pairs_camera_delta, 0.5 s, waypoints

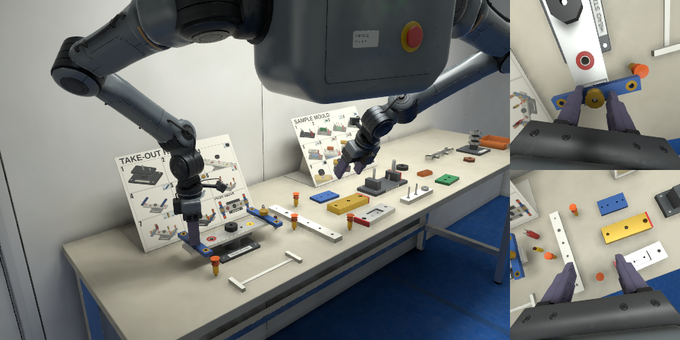R 292 4 1250, -21 65 72, 89 -17 42, 66. L -167 182 1100, 4 94 33, 21 32 -92, 40. Base. Camera 618, -3 -94 -33

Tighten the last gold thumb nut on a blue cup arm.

R: position x=+0 y=+0 z=+0 | L: position x=+0 y=+0 z=+0 rotation rx=-1.7 ry=-55.7 rz=-19.5 | base forward=+0 left=+1 turn_left=+0.0
